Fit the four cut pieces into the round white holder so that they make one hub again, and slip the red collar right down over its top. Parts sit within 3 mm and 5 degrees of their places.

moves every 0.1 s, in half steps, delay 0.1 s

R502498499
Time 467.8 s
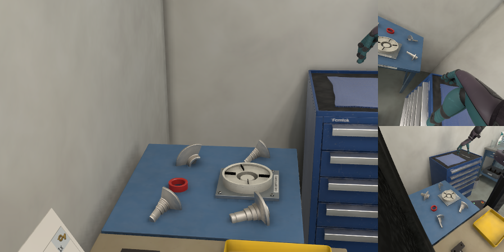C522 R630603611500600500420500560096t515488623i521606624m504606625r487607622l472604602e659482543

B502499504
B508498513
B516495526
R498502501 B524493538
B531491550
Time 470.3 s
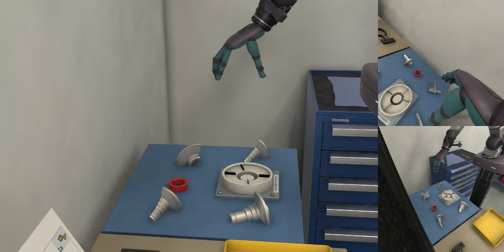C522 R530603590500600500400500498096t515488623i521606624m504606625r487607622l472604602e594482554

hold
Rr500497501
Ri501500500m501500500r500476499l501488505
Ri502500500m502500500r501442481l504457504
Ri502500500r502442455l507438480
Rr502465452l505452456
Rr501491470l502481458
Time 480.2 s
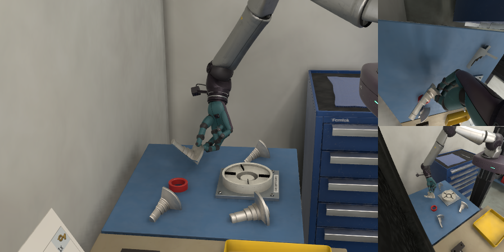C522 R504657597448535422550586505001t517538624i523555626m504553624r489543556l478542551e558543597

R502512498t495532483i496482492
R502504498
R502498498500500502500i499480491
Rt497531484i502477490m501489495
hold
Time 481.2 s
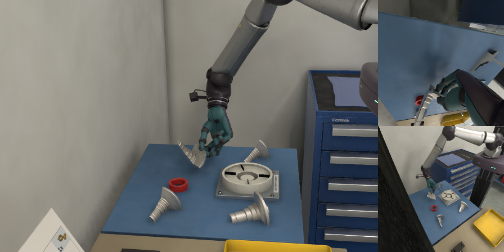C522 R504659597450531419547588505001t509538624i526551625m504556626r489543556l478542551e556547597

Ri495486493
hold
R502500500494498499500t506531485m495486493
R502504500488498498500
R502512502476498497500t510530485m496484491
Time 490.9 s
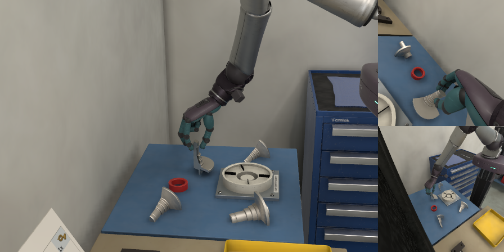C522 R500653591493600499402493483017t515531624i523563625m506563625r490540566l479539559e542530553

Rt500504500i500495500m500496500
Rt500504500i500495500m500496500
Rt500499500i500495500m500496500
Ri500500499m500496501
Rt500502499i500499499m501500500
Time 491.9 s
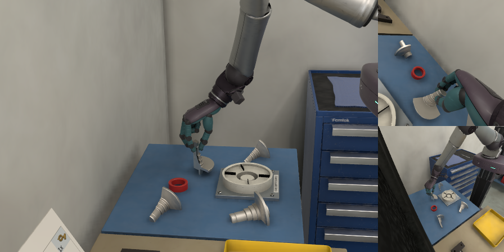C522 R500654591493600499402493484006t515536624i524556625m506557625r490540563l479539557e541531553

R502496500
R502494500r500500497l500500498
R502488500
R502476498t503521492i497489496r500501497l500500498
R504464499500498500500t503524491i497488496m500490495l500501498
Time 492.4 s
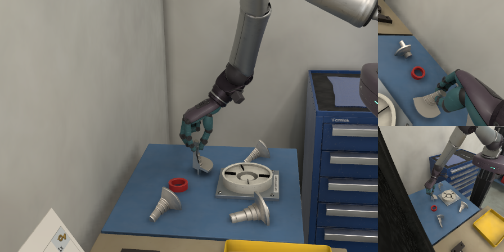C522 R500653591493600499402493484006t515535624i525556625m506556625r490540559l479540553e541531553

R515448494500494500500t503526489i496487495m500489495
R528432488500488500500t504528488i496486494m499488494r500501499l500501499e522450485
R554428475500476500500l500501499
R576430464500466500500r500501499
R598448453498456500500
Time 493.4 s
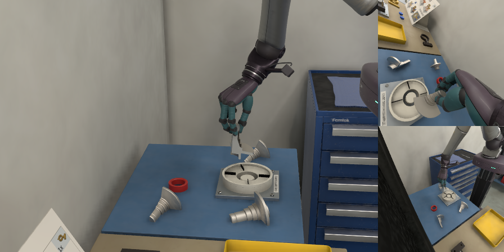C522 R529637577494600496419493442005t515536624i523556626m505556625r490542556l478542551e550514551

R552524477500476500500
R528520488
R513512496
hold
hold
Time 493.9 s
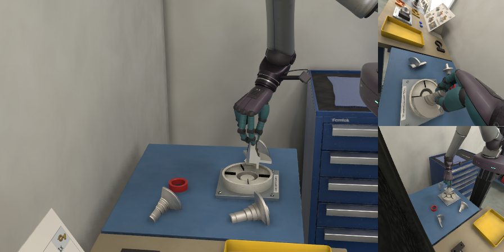C522 R537642573495600495428493431005t515536624i523556626m505556625r490542556l478542551e548518552

hold
R502496500
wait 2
R500498498501498496500
R497502495503498494500
R493508493505498491500
R491514491505500491500
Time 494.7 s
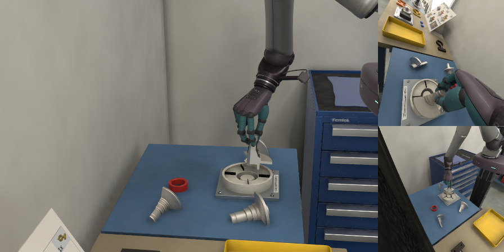C522 R537642572497600496428495430005t515536624i523556626m505556625r490542556l478542551e548518552

R492516489
R493518491503500496500
R495516493
R498516498
R500512500
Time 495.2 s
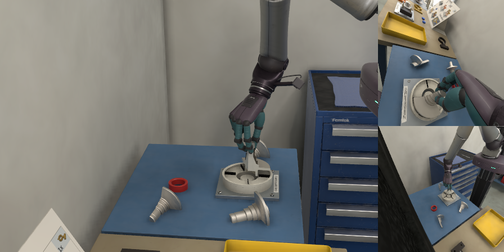C522 R535647570501600498428500430005t515536624i523556626m505556625r490542556l478542551e546520549

R502508500
hold
hold
hold
Rt503527488r499501499
hold
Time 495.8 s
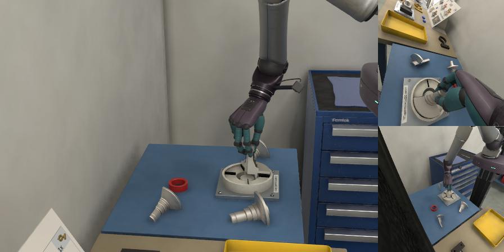C522 R535649570501600498428500430005t515536624i523556626m505556625r490542556l478542551e545522549

hold
hold
R502498500
R502500500
R502502500
R502502500
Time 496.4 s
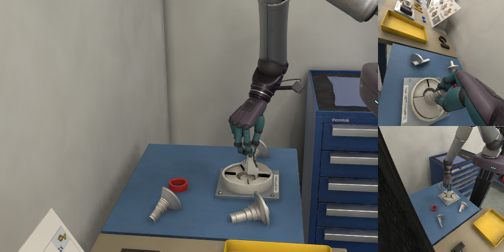C522 R535649570501600498428500430005t515536624i523556626m505556625r489543556l478542551e545522549

R502502500502502498500
R502502500
hold
R502498500500500500500
hold
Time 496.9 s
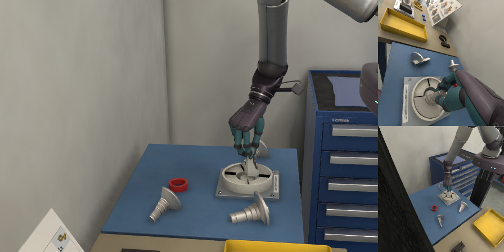C522 R535650570502600499428501431005t515536624i523556626m505556625r489543556l478542551e544523549

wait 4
R502494500
R502492500
R502490500
R502490500
R502490498
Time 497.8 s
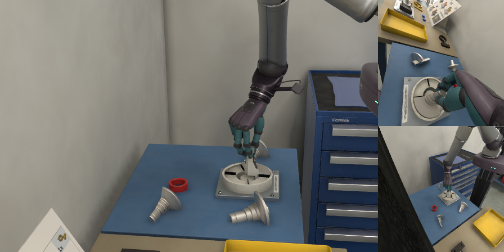C522 R535650570502600499428501431005t515536624i523556626m505556625r489543556l478542551e544523549

hold
R502494500
hold
hold
R502496500
hold
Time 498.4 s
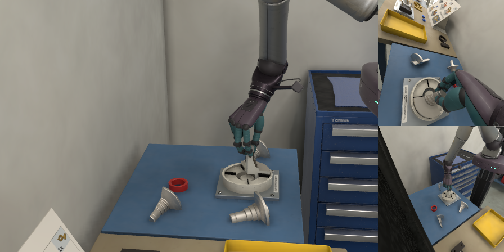C522 R535649570502600499428501431005t515536624i523556626m505556625r489543556l478542551e545522549

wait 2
R502492500
R502490500
R502486500
R502484500
R502484500
R502486500
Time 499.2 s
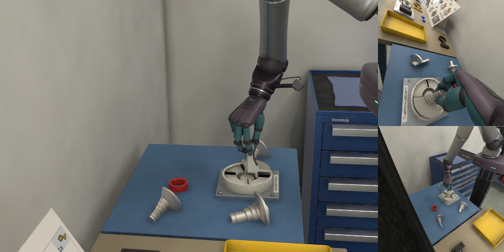C522 R535647570502600499428501431005t515536624i523556626m505556625r489543556l478542551e545521548

R502490500
hold
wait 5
R502494500
R502492500
R502490500500502500500
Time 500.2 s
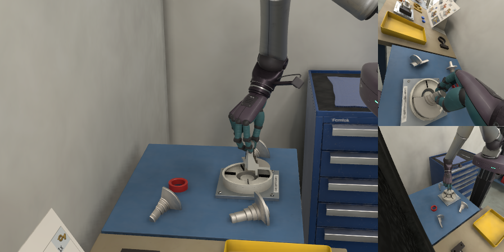C522 R535646570502600499428501431005t515536624i523556626m505556625r489543556l478542551e546520548

R502494500
R502500500
R502508498500502500500
R502512498
R502514500
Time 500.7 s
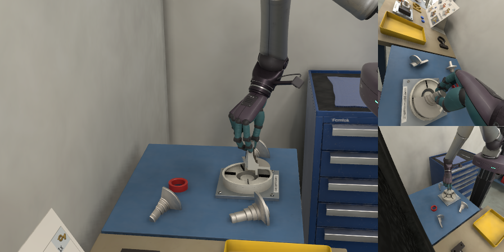C522 R535646570502600499427501432005t515536624i523556626m505556625r489543556l478542551e546520548

R502510500
R502506500
hold
hold
hold
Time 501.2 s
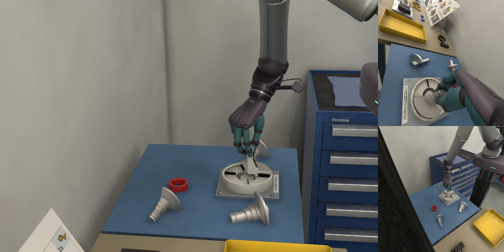C522 R535649570502600499427500432005t515536624i523556626m505556625r489543556l478542551e545522549

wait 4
R502498500
R502500500
R502502500
R502502500
R504502501
hold
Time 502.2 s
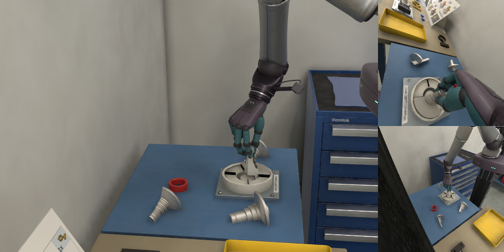C522 R535650570502600499427500432005t515536624i523556626m505556625r489543556l478542551e545523549

hold
R502498500
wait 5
R502494500
R502492500
R502490500
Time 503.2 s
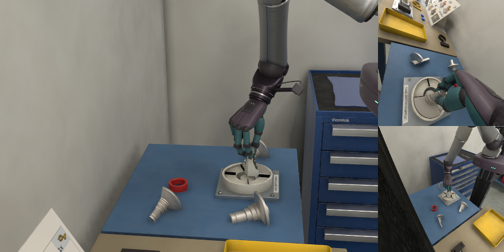C522 R535650570502600499427500432005t515536624i523556626m505556625r489543556l478542551e544523550

R502490498
R502490500
R502492500
hold
hold
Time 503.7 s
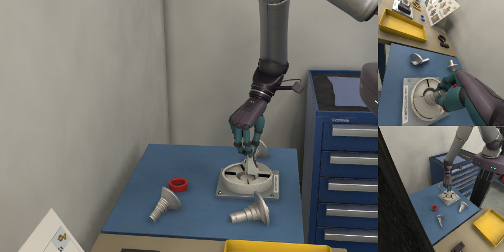C522 R535649570502600499427500432005t515536624i523556626m505556625r489543556l478542551e545522549

hold
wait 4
R502492500
R502488500
R502484500
R502482500
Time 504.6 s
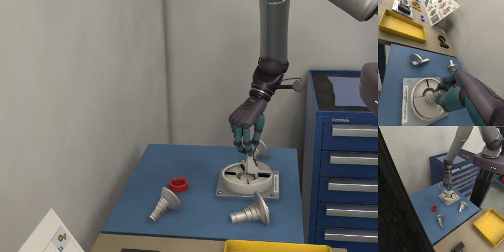C522 R535648570502600499427500432005t515536624i523556626m505556625r489543556l478542551e545521549

R502482500
R502486498
R502490498
hold
hold
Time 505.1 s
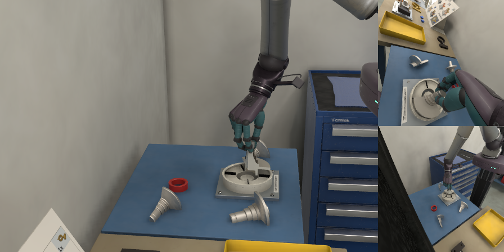C522 R535646570502600499427500432005t515536624i523556626m505556625r489543556l478542551e546519548

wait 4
R502494502
R502492502
hold
R502496500500498500500
R502504498
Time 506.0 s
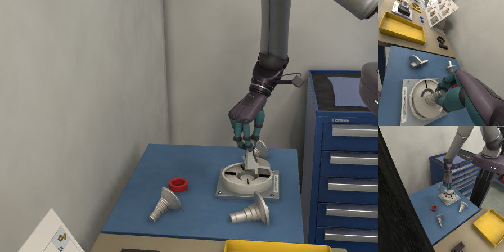C522 R535645571502600499427500432005t515536624i523556626m505556625r489543556l478542551e547519548

R502510498
R502512500
R502512500
R502510500
R502506500
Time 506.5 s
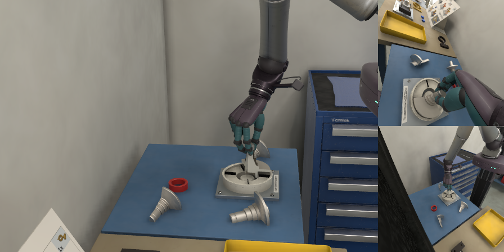C522 R535648570502600499427500431005t515536624i523556626m505556625r489543556l478542551e546521549

hold
R502498500
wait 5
R502498500
hold
R502502500
R502502500
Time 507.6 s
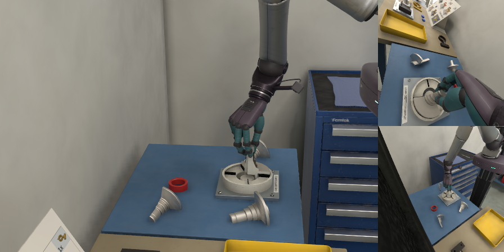C522 R535649570502600499427500431005t515536624i523556626m505556625r489543556l478542551e545522549

R502504500
R502502500502500502500
hold
hold
hold
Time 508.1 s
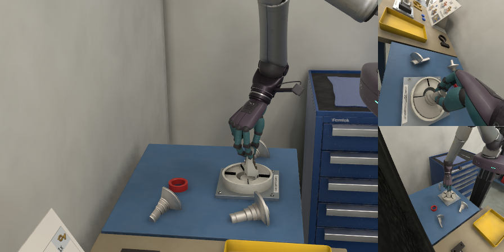C522 R535650570501600499427500431005t515536624i523556626m505556625r489543556l478542551e544523550

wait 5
R502498500
R502500500
R502502500
hold
R502500498t501521492i498489495m500491495
Rt500507498i499496499m500497499
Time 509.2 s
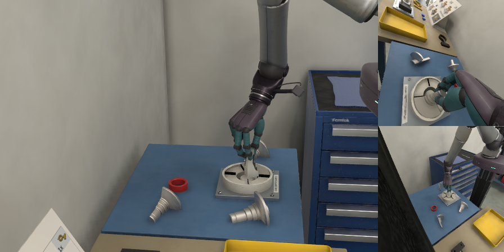C522 R535651570501600499427500431005t514536624i523556626m505556625r489543556l478542551e544524550

Rt500499500i500501500m500501500
Rt500497500i500503500m500503500
Rt500497500i500504500m500504500
hold
Ri500503500r500500501l500500501
Rt501500500r500499504l500499504
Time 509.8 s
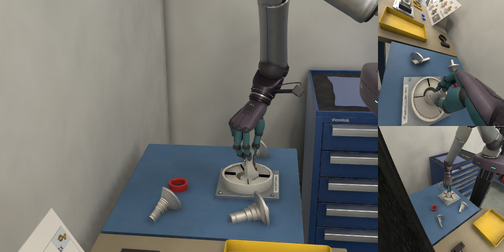C522 R535651570501600499427500431014t514532625i524560626m505560625r489543556l478542551e544523550

R502498500m501501500r501497505l501497504
R502494500r500498506l500499504
R502486502r500500504l500500502
R502472502r500500504l501500502
R502458502498502500500r500500502l501500502
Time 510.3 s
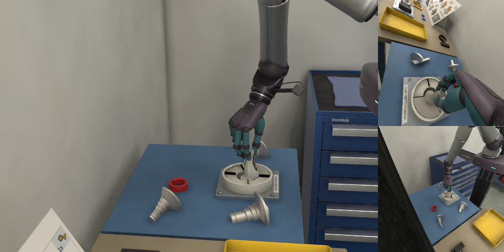C522 R535650570501600499427500431015t515532625i524562626m506561625r490540563l478540556e544523550

R503448505498510500500r500500502e523460483
R506446511498520500500t500495500i500505500m500506500l500500502
R509458520498538498500t500493500i500507500m500508500r500500501
R512470530496554497500i500506500
R515482535494566497500
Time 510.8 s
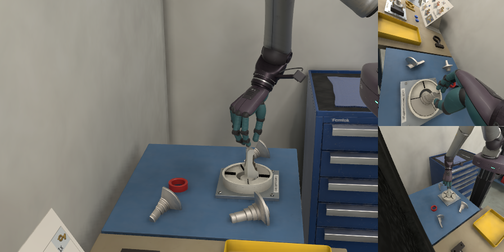C522 R535640572501600498420500440024t515528625i524566626m506567625r490540566l478540559e549515547

R517488539494570497500l501500501
R519492539494574497500
R519494539494574499500
R519496539494574501500e504492501
R519496539494574501500
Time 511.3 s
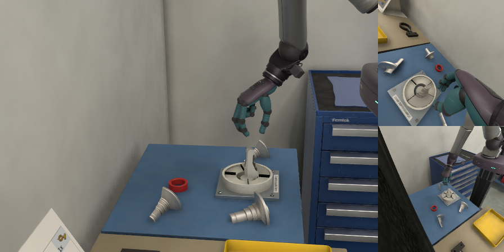C522 R539638580501600493401500488030t515525625i524569626m506569625r490540566l479539560e553510550

R519496539494574501500
R519494537494574501500
R519496539496574501500
R519498537496574501500
R519500537495574503500e497500475
